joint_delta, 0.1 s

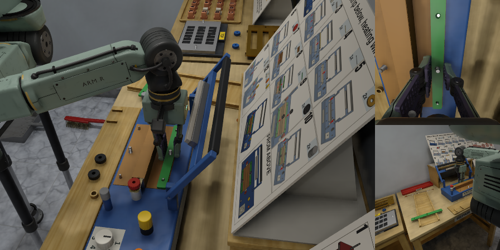R joints 82 99 -78 105 102 -98 -64, 646 -226 81, 0 0 -100, 100 -1 0, 19. Torso joints 584. Base. Camera 793 -821 660, -13 76 -64, 99 14 -4

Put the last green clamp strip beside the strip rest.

R500502503499502497500494 B500500500
